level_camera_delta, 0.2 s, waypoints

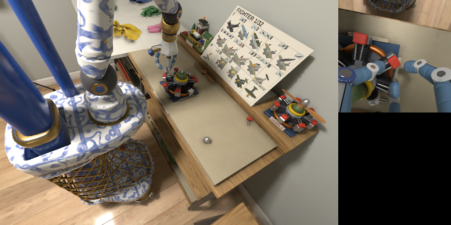R 35 495 642, 0 100 0, -16 0 99, 34, tips 0 -25 147, 22 12 147, -21 12 147. Base. Camera 1451, 8 80 60, 99 -10 0

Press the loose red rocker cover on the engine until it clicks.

R500501500500502500499t500500500i500500500m499501500 B500500499
